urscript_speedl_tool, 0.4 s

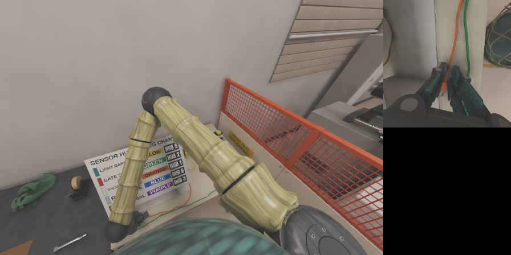R -281 796 196, -5 94 34, 9 35 -93, 14. Base. Camera 1679, 0 65 76, 100 0 0

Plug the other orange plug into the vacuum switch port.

speedl(in_tool([0.065, -0.014, -0.123, -0.15, 0.07, 0.10]), a=5)
rq_move(255)
set_base([0.000, 0.000, 0.000])
